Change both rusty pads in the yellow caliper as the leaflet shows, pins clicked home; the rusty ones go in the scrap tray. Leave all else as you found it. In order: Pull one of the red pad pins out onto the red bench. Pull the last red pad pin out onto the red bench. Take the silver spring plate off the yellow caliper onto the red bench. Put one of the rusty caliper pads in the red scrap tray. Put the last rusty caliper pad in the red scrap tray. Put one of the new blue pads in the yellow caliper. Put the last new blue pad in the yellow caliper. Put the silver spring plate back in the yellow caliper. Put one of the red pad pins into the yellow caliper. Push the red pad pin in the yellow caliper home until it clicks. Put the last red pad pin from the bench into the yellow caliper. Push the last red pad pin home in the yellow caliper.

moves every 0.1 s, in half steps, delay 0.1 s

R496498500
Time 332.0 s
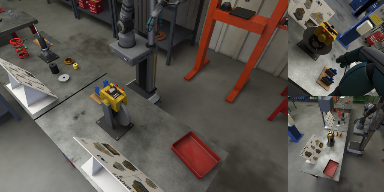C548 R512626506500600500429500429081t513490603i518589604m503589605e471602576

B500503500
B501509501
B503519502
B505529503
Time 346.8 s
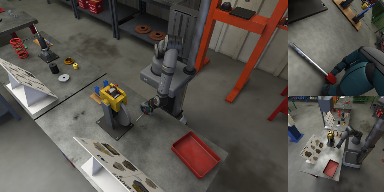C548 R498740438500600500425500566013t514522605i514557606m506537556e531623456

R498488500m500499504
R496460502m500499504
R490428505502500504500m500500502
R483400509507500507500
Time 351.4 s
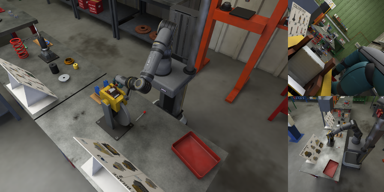C548 R458674434462586533435450557001t513530605i519549606m506537561e524611468

Ri502468480m500500497
hold
Rt506532482i506468481m500500497
hold
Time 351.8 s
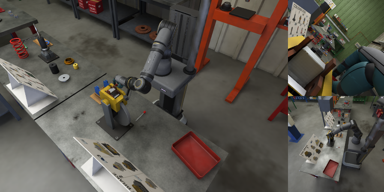C548 R458674433462586533435450557000t512530604i514549605m506537558e524611468

hold
R507498509m500500498
R514498519
R520498526
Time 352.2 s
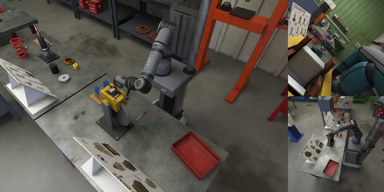C548 R458674433462586533435450557000t513531604i514549605m506537556e524611468

R523498530m500501498
R523498532
R523500532
R525498532
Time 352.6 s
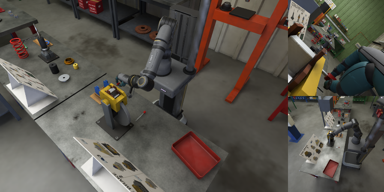C548 R461674437462586533434450556000t514531604i514549605m506538553e525608472

R525498532
R525498532
R523500530
R516498523
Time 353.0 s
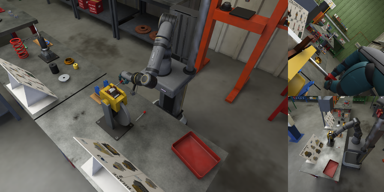C548 R465674442462586533434450556000t513531604i514549605m506538553e526606476

R507498509
hold
hold
hold
R516500521t505529485i506470483
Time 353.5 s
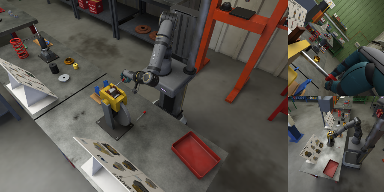C548 R467674444462586533435450556000t512531604i514549605m506538553e526605479

R533500539t505525488i505474486
R549502558t504522491i504476489
R551508560498500498500t504520492i504479491
R546536548493500493500t504519492i504480491
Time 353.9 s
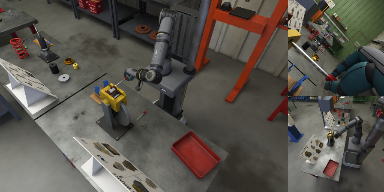C548 R471674449462587533434450556001t513530604i513549605m506538553e526603485

R537570529489500485500t504518493i504482492
R525598506484502481500t503517494i503482493
R515612491482502477500t502516494i503483493
R511618483480500476500
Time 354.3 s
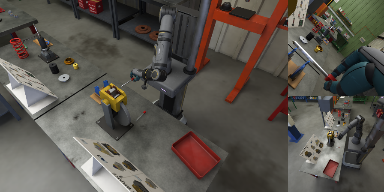C548 R480685456468591527431458559002t513529605i513549605m506538553e526602487

R510618481478500476500i503484494
R511618483478500476500t502516494
R509618483478500476500
R509618483478500476500
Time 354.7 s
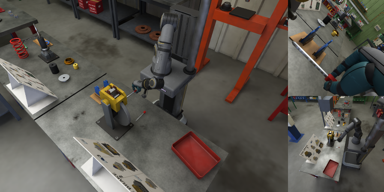C548 R483708453482597516427476564002t513530604i513550606m506538553e527606476

R509616483478500476500t502515495
R507604485482500479500
R505588490487500485500
R501566494
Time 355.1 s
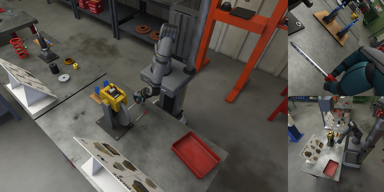C548 R485730449496600503425495566002t513529605i514549606m506538553e526614464

R500548498496498496500
R498526502
hold
hold
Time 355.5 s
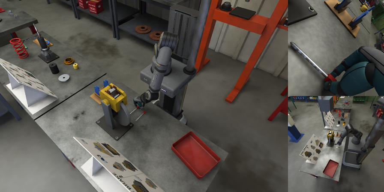C548 R486739448500600500424499565002t513529605i514549606m506538553e526621457

hold
R500500500t501508498i501492498
R500502500t500501500i500499500
Rt500499500i500501500
R498502500t500499500i500502500
Rt500498500i500503500
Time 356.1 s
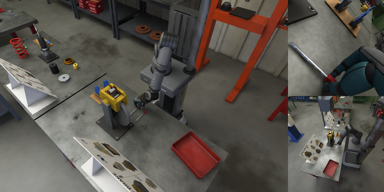C548 R486740448500600500424500565004t513527605i514550606m506538553e526621457

Rt500497500i499503500
Rt500491499i499509499m500499503
Rt500491499i499510499
Rt500491499i500510499m500499506
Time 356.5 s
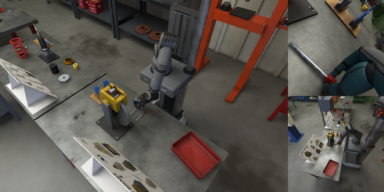C548 R486740448500600500424500565006t513526605i513552606m506538553e526621457

Ri500506500m500499506
R498482500t500494500m500500505
R498456500t500501500i500500501m499500503
R494422499t500510499i500493499m499500500
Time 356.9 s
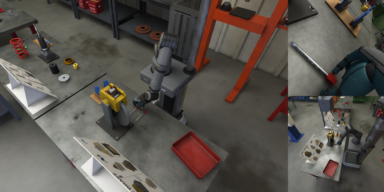C548 R486739448500600500424500565021t513516604i513563605m506536561e526620457

R492400495t501516498i501487498m500500497
R487384491t500500501i500499500m500500501
R485380491
R485378491500502500500i499506501m500500502
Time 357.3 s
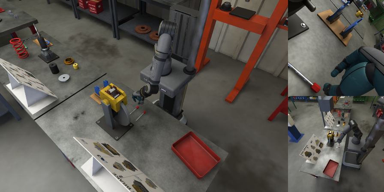C548 R484723447500600500424500565007t513526603i513555604m505536560e525610470

R485378489m500501501
R485376489
R485376489
R483378487
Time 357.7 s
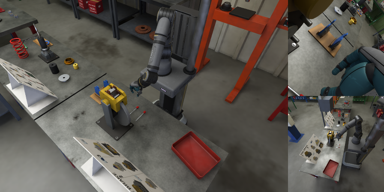C548 R482700445500600499424500565018t513519605i513560605m505537562e523602487

R479378484
R470384476
R459390467
R444406454
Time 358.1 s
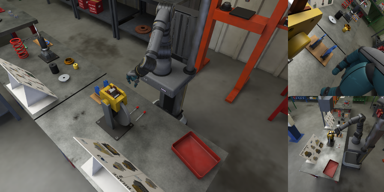C548 R478678442500600499424500565018t513518605i513561605m505537562e523600496

R429424442
R418448429
R411472423500500500500
R416492431
